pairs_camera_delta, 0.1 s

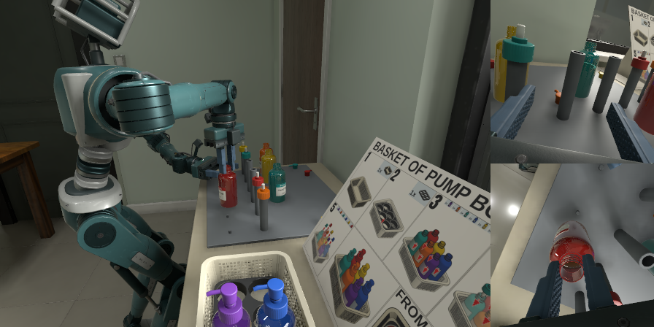R -52 11 792, 4 94 34, 67 -27 69, 24. L -55 23 966, 91 11 -40, -42 33 -85, 80. Base. Camera 1241, -4 -94 -34

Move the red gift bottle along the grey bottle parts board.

R: position x=-2 y=-34 z=-11 rotation rx=-0.1 ry=-1.9 rz=-0.7 grip=-24 | L: position x=+0 y=+0 z=+0 rotation rx=-0.1 ry=+0.0 rz=-0.1
